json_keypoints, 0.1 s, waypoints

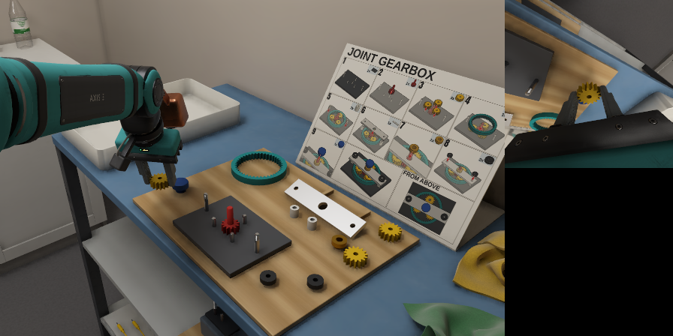R 527 226 75, 27 13 -95, -43 90 0, 40. Camera -35 -408 591, 70 50 -51, 58 -81 -1
{"arm": {"points": [495.1, 210.4, 189.1, 540.3, 198.5, 74.6, 514.2, 253.0, 74.5]}}

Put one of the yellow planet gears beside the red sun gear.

{"arm": {"points": [488.0, 156.6, 224.1, 531.4, 148.3, 109.6, 509.1, 195.0, 109.5]}}
